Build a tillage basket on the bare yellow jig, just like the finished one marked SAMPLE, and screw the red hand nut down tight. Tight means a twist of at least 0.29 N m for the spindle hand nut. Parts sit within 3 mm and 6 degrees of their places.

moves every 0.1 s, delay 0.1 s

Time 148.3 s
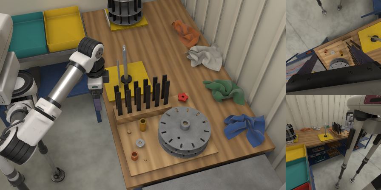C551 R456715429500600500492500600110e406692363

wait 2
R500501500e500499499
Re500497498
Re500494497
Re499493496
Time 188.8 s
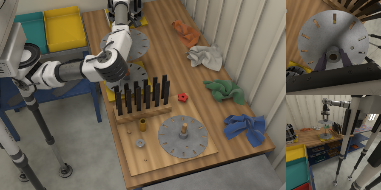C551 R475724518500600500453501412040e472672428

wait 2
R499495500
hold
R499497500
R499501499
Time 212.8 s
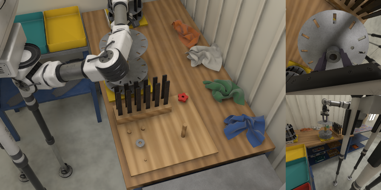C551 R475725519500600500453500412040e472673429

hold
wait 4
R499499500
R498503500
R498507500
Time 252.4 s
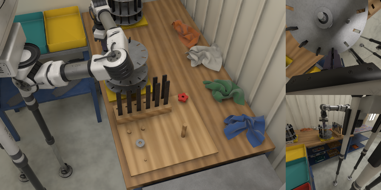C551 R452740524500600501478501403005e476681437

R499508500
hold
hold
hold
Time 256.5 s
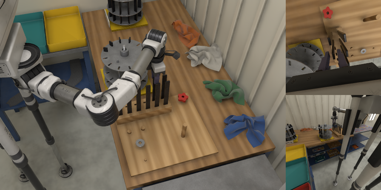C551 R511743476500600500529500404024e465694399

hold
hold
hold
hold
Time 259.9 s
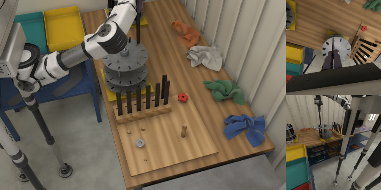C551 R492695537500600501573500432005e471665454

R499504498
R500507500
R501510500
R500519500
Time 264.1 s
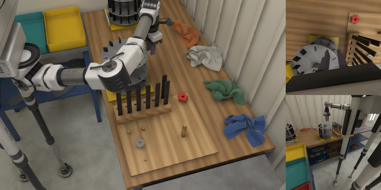C551 R506730508500600501553500415024e474681424

R527504450499514500500
R526507452499512500500
R523510457500510500500
R516516469500507500500
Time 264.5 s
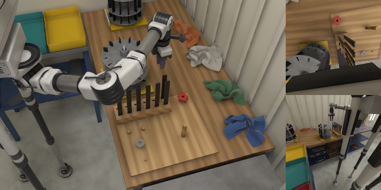C551 R518732485500600500534500406024e470682411

R509520483
R504522494
R501521498
R500514500
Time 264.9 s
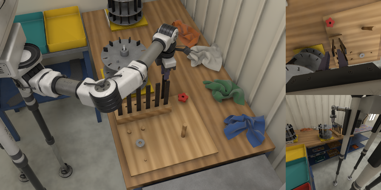C551 R521740479500600500530500405024e468686406

R500505500500501500500
hold
hold
R500500500500500500476
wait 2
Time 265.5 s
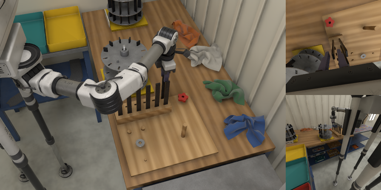C551 R521743479500600500529500404024e468688406

hold
hold
hold
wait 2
R500489500
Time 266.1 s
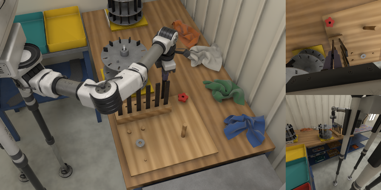C551 R521743479500600500529500404005e468688406

R500478500
R500469500
R499466500
R498461501
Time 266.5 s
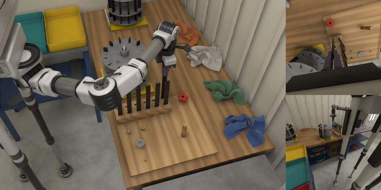C551 R521736479500600500529500404005e468684407

R496457501
R491452502
R484450502
R475452504
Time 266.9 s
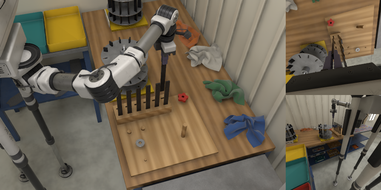C551 R519716480500600500529500404005e466676408

R467457505e490481497
R461463508e489483495
R457469510
R453475512
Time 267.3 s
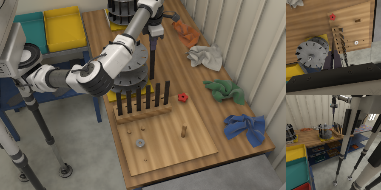C551 R505700482500600500529500404005e462667408

R451479515
R451484518
R451487522
R452490526e505498512
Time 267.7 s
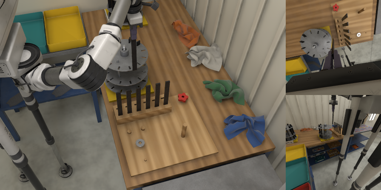C551 R488692487500600500529500404005e457660407

R453492529e510500517
R455495532501499501500e514503524
R456497535e514500529
R460503534e513501531
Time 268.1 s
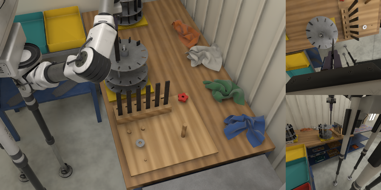C551 R466689500500600500530500405005e459659413

R465509531e516507531
R476515522e514511523
R487517512500500500500e509509512
R495512504
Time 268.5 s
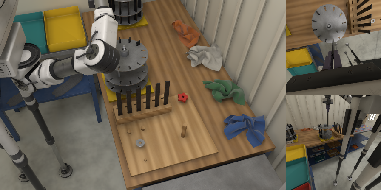C551 R454693511500600500530500405005e465661425

R498504501
hold
hold
R498500500
R497501500
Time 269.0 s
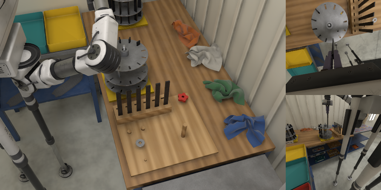C551 R453695512500600500530500405005e466662426

R497503500
R499504500
R500506500
R500510500
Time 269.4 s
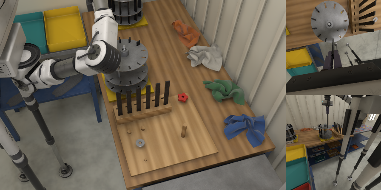C551 R452696512500600500530500405005e466662426

R500520500
R500530500
R500539499
R500543499
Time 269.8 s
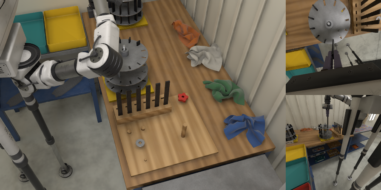C551 R452706512500600500530500405005e468665425

R500538500e508518498
R500529500
R500520500
R500516500
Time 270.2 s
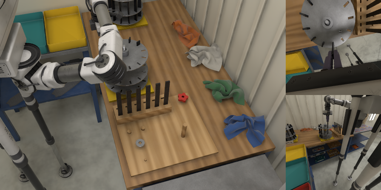C551 R452720512500600501530501405005e471672424

R500522499
R500530499
R500532499
R500529500
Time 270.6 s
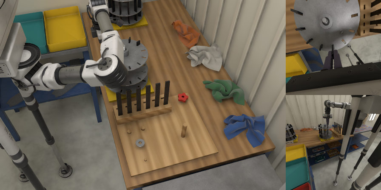C551 R452731512500600501530501405005e472675423

R500522500
R500516499
R500513499
R500513499
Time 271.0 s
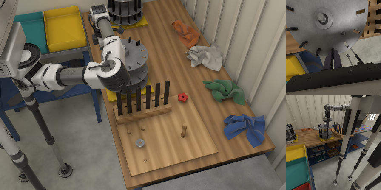C551 R452739512500600501530501405005e473679424

R500508499
R500503499
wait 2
R500502499499500500519
hold
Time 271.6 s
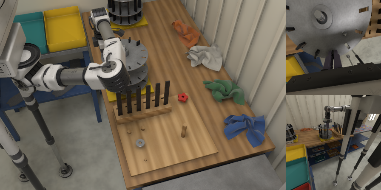C551 R452742512500600501530501404005e474681424

hold
hold
hold
hold
